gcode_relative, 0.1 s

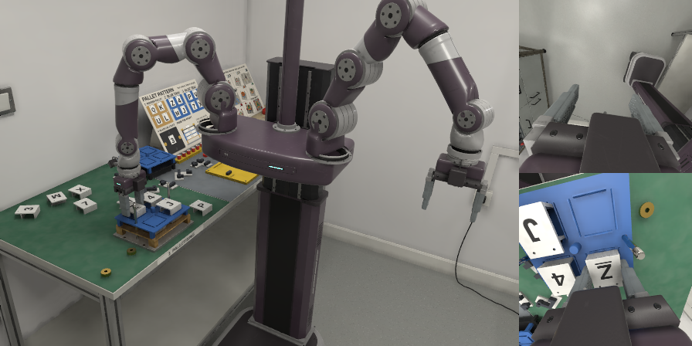R 264 -376 89, 0 0 -100, 100 -1 0, 52. L 173 529 323, 0 0 -100, 0 -100 0, 94. Base. Camera 1167 547 817, -80 -42 -43, -48 88 4

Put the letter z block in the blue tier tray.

T1 G91 G1 X0.2 Y0.5 Z0.2 A0.0 B0.0 C0.0 S67.0
